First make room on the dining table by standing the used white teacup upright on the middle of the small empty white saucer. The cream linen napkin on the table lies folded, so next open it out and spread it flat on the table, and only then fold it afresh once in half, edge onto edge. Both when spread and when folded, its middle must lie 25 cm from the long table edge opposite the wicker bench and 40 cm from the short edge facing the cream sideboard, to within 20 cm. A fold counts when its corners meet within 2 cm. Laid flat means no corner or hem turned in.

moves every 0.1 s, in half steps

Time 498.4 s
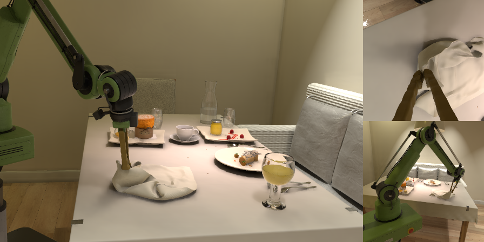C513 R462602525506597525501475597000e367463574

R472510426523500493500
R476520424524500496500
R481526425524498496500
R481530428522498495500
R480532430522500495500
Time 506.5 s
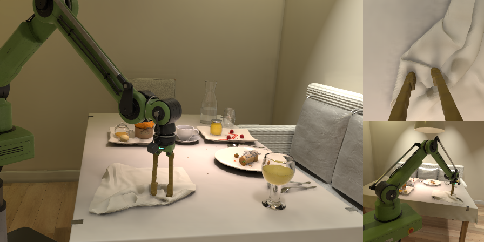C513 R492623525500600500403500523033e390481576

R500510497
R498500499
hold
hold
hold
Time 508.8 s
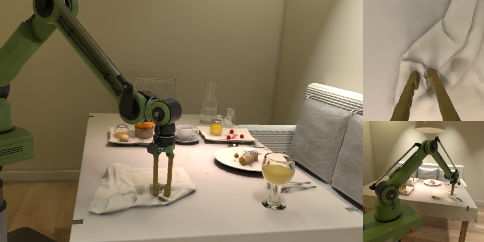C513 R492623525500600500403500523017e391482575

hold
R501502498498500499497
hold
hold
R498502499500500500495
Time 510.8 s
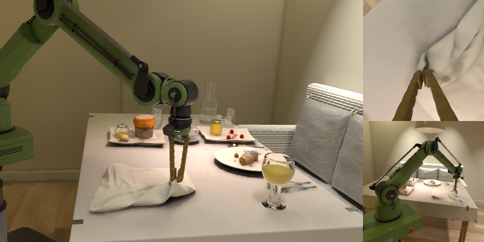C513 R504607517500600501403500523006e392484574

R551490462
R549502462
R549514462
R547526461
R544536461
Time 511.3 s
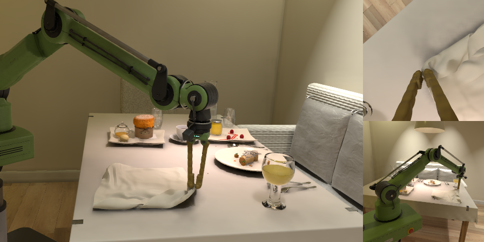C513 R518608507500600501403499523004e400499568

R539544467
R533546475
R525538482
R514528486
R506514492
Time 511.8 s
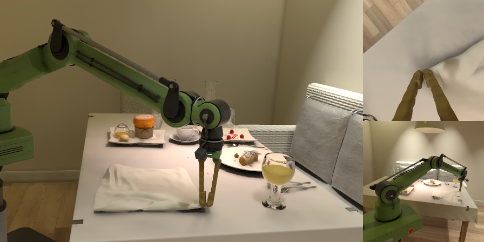C513 R525619501500600500403500523000e407515564

hold
hold
hold
R498500499
hold
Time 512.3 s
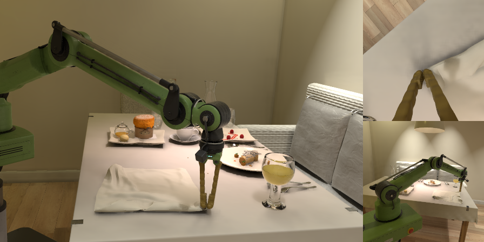C513 R526619501500600500403500523001e407515564

hold
hold
hold
hold
R501502498500500500513
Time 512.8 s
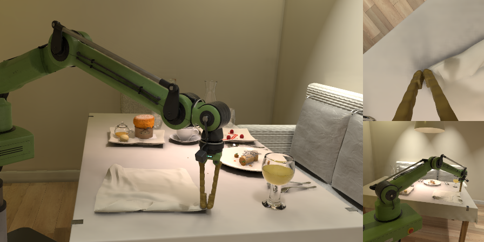C513 R526619501500600500403500523002e407515564

R503504497500500500526
R507502495
R508494493500500500522
R505476497
R501454498500500500508
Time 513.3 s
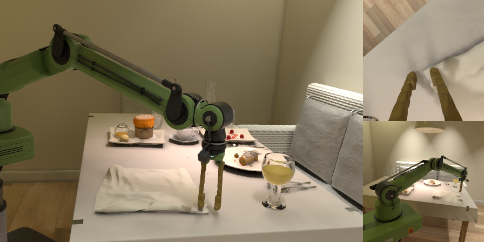C513 R527618500500600500403500523029e407518564

R497432497
R497420495500502500500
R494420495500514500500
R493432499500528500500
R486438501500536500500
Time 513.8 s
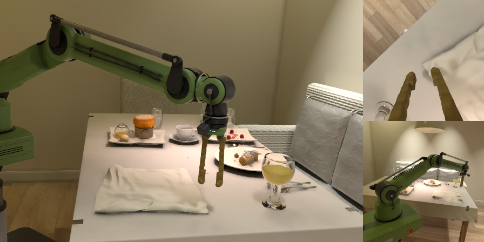C513 R527600500500600500406500533033e405510565

R476438501500538500500
R464440500500540500500
R457442499500538500500
R450444498500538500500
R446448497500538500500
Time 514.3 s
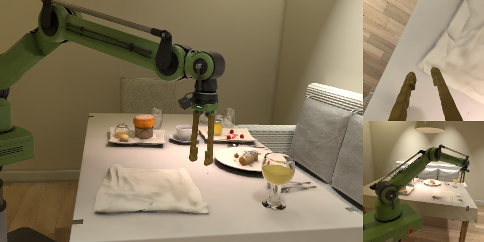C513 R517584500500600500423500563033e396494567

R438450497500538500500
R432450499500538500500
R422456501502538501500
R416464499502536501500
R409470495502536501500
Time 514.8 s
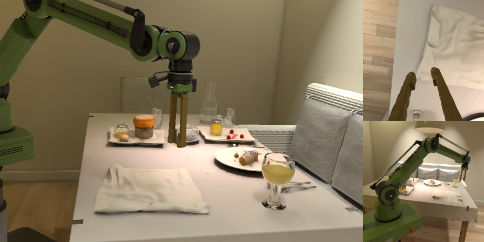C513 R499573500500600500449500586033e382476571

R406474496500536500500
R407482494502534501500
R409488491502532501500
R428494491502526501500
R451496491500518503500
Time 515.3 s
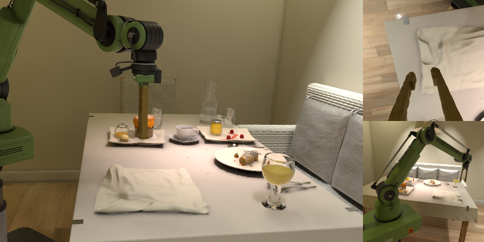C513 R476568499501600500476500597033e367462576

R475500496500508503500
hold
hold
hold
hold
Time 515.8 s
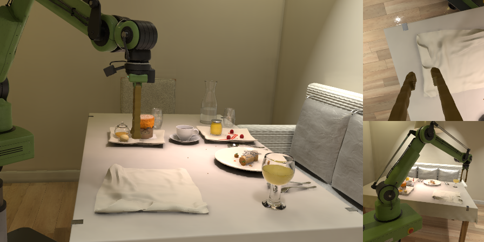C513 R473568499500600500479500598033e365461576

R507512508500500500503
R515528520500500500493
R520546532
R523556539498500499485
R527562540
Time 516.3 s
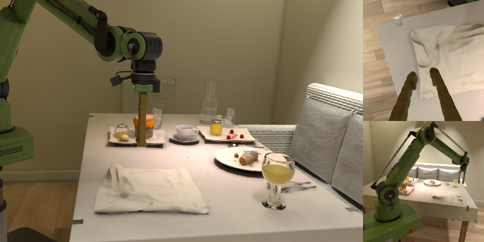C513 R477577505500600499479501598023e368462577

R527566540500500500492
R525570536500500500500
R520568529500500500495
R521570525498500499500
R519572521
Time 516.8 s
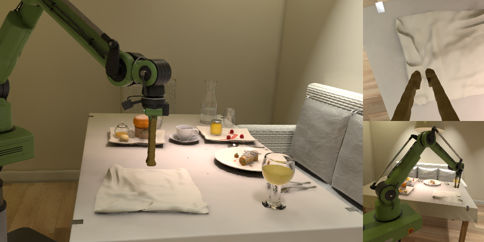C513 R484595514501600498480502598010e377468577

R513574516
R510578513500502500500
R508582512
R505580509500500500503
R502564504500500500503
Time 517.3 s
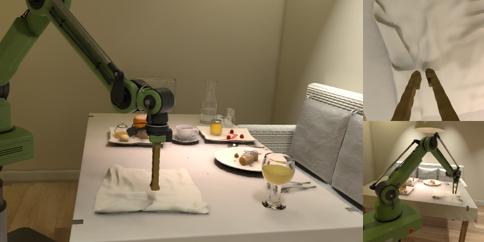C513 R487616518501600497480503598011e385477575

R498542499500500500497
R497520497
hold
hold
hold
hold
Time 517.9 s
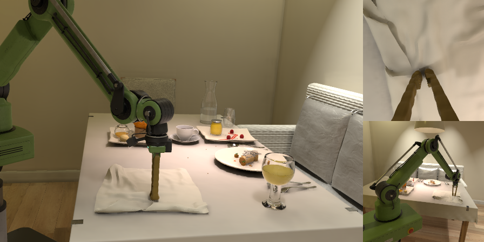C513 R486622518501600497480503598007e387479574

hold
R498502499
R497506500
R497508500
R497508500
R498508499
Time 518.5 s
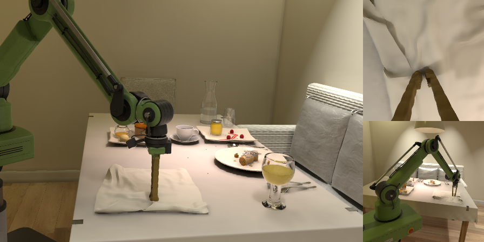C513 R486623518501600497480503598006e388480573

R498500499
hold
hold
hold
hold
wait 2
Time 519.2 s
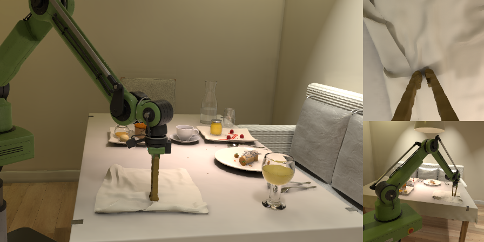C513 R486623518501600497480503598006e388480573

hold
hold
R498502499
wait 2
R500502497500500500507
R499502494
R500502490500500500514
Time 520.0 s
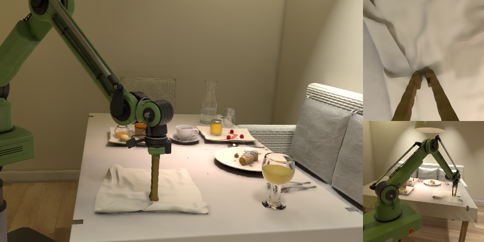C513 R486623518501600497480503598008e388480573

R500502487
R500502490500500500513
R500502490
R502502488500500500509
R502502488
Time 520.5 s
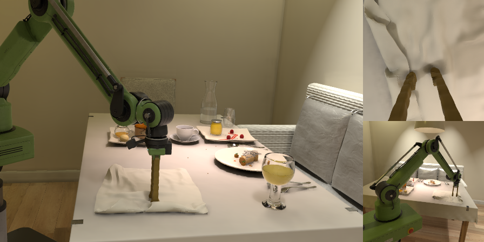C513 R487623515501600497480503598035e388481572

R502500488500500500509
R502502488
R502502488500498500508
R502502488
R500500490500500500508
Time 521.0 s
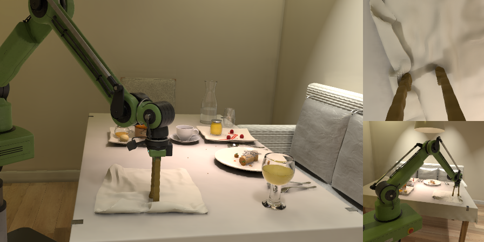C513 R487623513500600498480502598051e388482571

R500502490
R502502488500500500507
R502502488
R502502488500500500507
R502502488
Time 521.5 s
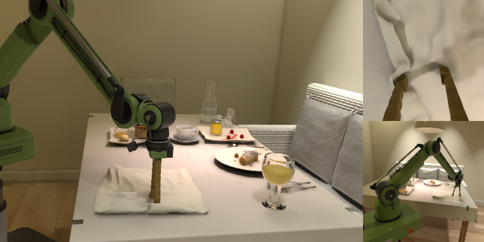C513 R488624510500600498480502598073e389484569

R500502490498500499508
R500502490
R500502490500500500508
R502502488
R502502488500500500508
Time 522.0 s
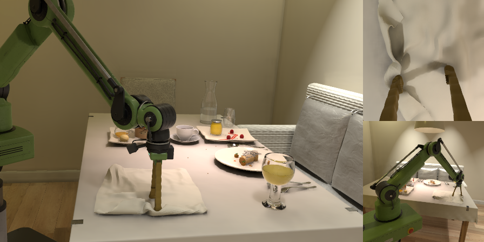C513 R488624508500600498480502598088e389485568

R502502488
R500502490
hold
hold
R500500497
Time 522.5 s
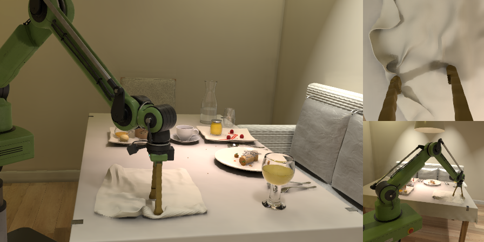C513 R488624506500600498480502598096e389486567

hold
hold
hold
hold
hold
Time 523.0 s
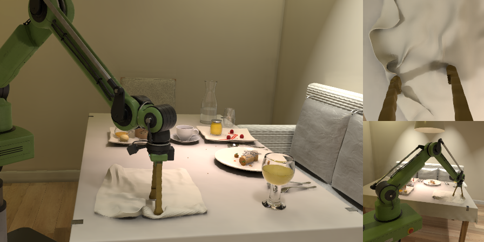C513 R488624506500600498480502598096e389486567

hold
hold
R500500497504500501500
R500498497509500502500
R499496494512500502500
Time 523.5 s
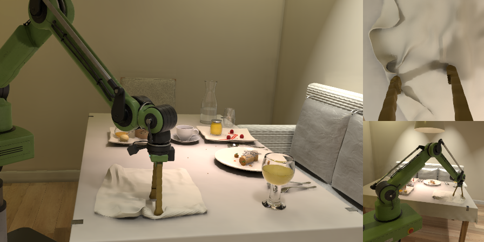C513 R489624506500600501480499598096e390487566

R499494494512500502500
R502496488
R503498484
R503498484
R503498484
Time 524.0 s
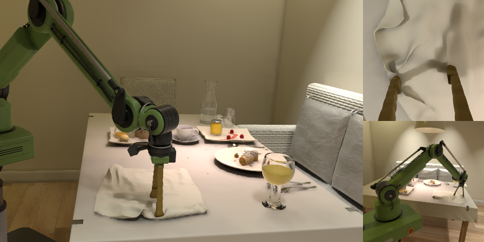C513 R489624503499600506480494598096e390490564

R503498484
R501498483
R500498484
R501498486
R503500487
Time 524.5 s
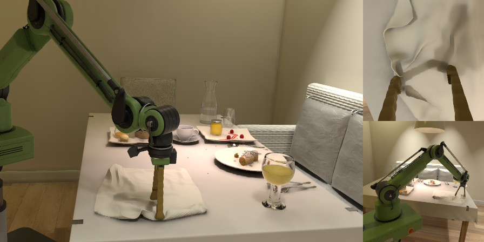C513 R490623500499600506480494598096e390491562

R503500487
R500500490
hold
hold
hold
hold
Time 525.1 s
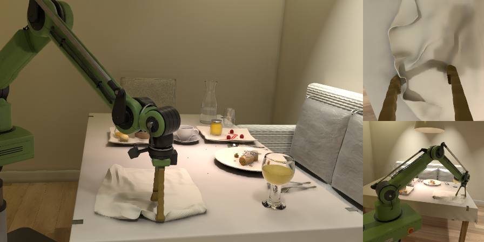C513 R490623498499600506480494598096e391492561

R500486497496496499500
R499472494494492498500
R499458492488488496500
R502456488484482495500
R512462494482478493500
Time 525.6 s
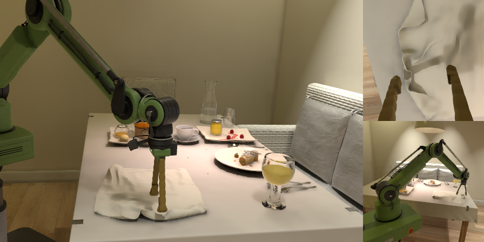C513 R490616496501600498471502596096e388486564

R525474497485476490500
R537484499486474489500
R542488498486474489500
R547492499486476489500
R544492502486476489500
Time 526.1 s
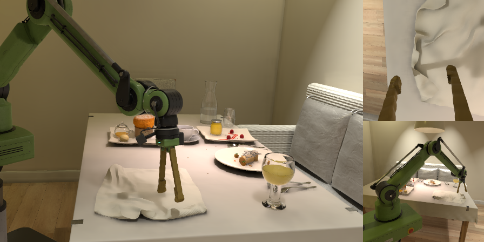C513 R500612496512598486452518586096e388483568

R533492501486474489500
R523494500484474487500
R511502496485476490500
R504512498483476492500
R500518497487480494500
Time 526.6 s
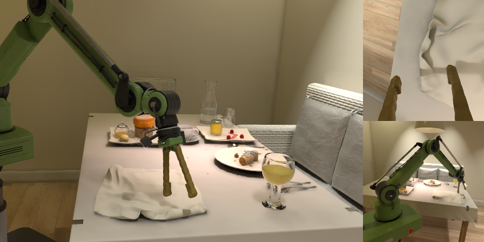C513 R506612496524594477436533569096e387481571

R497514497490486497500
hold
hold
hold
R508510496
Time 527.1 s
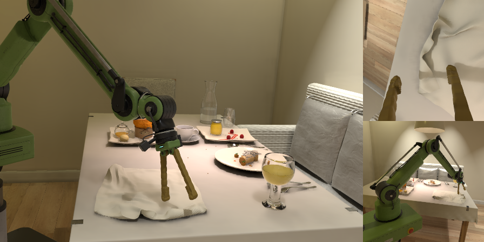C513 R506614496527593474432537563096e387481571

R518518494
R523522493
R521518494
hold
hold
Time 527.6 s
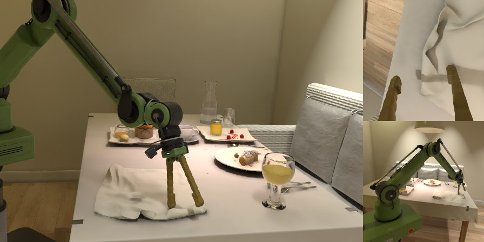C513 R511618495527593474432537564096e391486570

R498498499
hold
hold
hold
hold
R500502500
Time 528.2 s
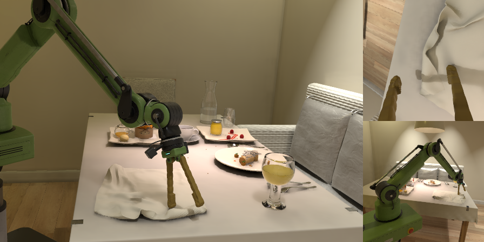C513 R510618495527593474432537564096e391486570

R500504500
hold
R500502497
R500502497
R498504499
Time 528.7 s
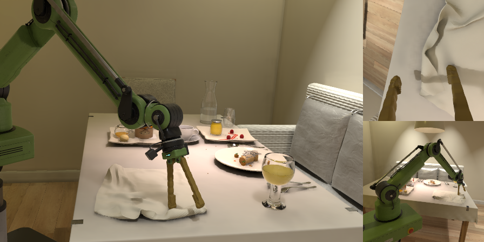C513 R511619495527593474432537564096e391486569

hold
R498502499
R498498499
hold
hold
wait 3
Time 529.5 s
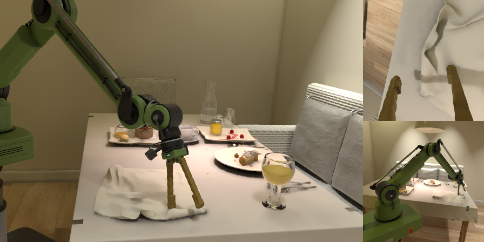C513 R511619495527593474432537564096e391486569

R505500494
R513500490
R517502488
R514500489
R513502490
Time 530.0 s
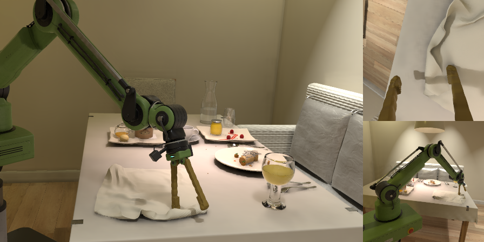C513 R514619493527593474432537564096e393489568

R513502490
R514502489498504499500
R514502486498508499500
R511500483498510496500
R509498479498510496500
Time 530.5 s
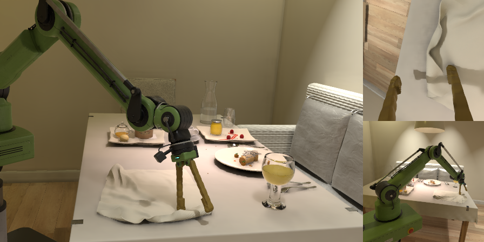C513 R517619490526593473436538567096e395492568

R506498477497510497500
R505496481498508499500
R502496488
R499498494498502499500
hold
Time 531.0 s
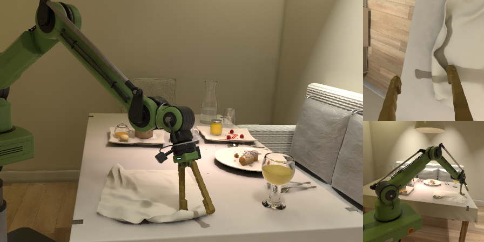C513 R518619487525592470440539570096e396494567

hold
hold
R492500501
R485500503
R482498501
R485498496
